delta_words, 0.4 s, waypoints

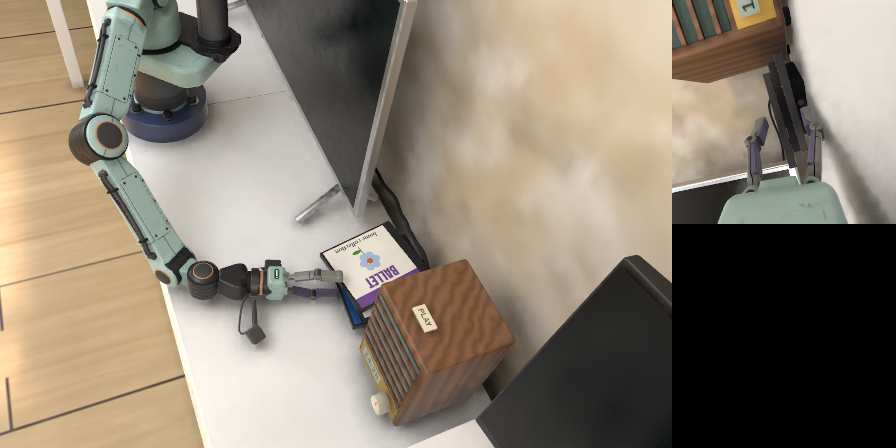R 86 813 487, 100 4 5, -4 100 -1, 43. Camera 850, 9 80 60, 99 -12 0

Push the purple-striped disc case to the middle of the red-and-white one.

R left 36 up 16 away 15 tipaway 0
